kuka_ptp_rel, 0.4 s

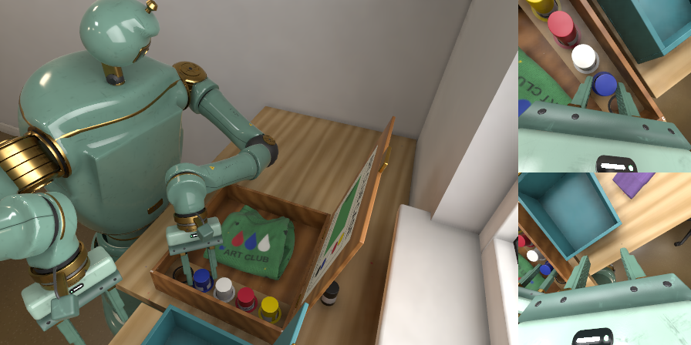R joints 142 78 -111 130 -123 110 28, 447 -345 163, 23 -5 -97, -22 -97 0, 55. L joints 83 -2 -77 102 85 -113 -89, 464 -138 53, 33 -29 -90, -66 -75 0, 42. Torso joints 183. Base. Camera 778 -419 672, -40 67 -63, 85 53 1

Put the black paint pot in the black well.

L: PTP_REL {A1 1.90, A2 -0.40, A3 0.56, A4 0.38, A5 2.55, A6 -1.37, A7 1.72}
